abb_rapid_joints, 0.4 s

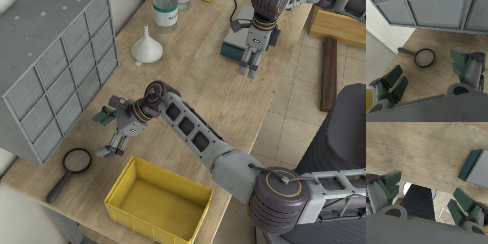R joints 89 16 -65 93 90 -115 77, 508 18 1076, 0 0 -100, 0 -100 0, 112. L joints 106 41 -116 77 52 -66 87, 816 390 967, 62 47 -63, 60 -80 -1, 105. Torso joints 256. Camera 390 833 1920, 21 -52 -83, -91 -42 4
T_ROB_R: MoveAbsJ [89.2,16.3,-64.5,93.0,90.2,-115.2,76.6], vmax, fine, tool0;
T_ROB_R: g_MoveTo 111.9;
T_ROB_L: MoveAbsJ [105.6,40.6,-116.1,77.3,52.1,-66.5,86.8], vmax, fine, tool0;
T_ROB_L: g_MoveTo 105.5;
Set_torso [255.7];

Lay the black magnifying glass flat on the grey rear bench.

T_ROB_R: MoveAbsJ [89.3,16.3,-64.4,93.0,90.3,-115.3,76.6], vmax, fine, tool0;
T_ROB_L: MoveAbsJ [104.7,41.0,-116.9,74.3,51.9,-63.0,85.6], vmax, fine, tool0;
T_ROB_L: g_MoveTo 108.5;
Set_torso [253.9];
